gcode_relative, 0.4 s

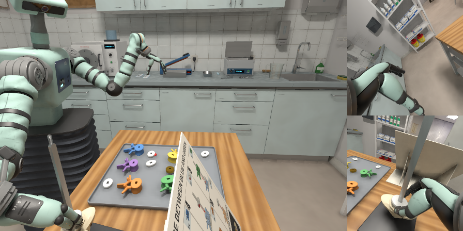R 267 -672 974, 22 43 -87, 89 -45 0, 16, tips 13 19 105, 13 58 106, 5 37 56. L 535 167 1108, 0 0 -100, -100 0 0, 81, tips 13 10 103, 18 -89 104, 3 -90 105. Base. Camera 417 -988 1305, 17 91 -37, 98 -19 -1

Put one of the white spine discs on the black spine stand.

T1 G91 G1 X0.2 Y0.2 Z-3.4 A0.0 B0.0 C0.0 S1.1
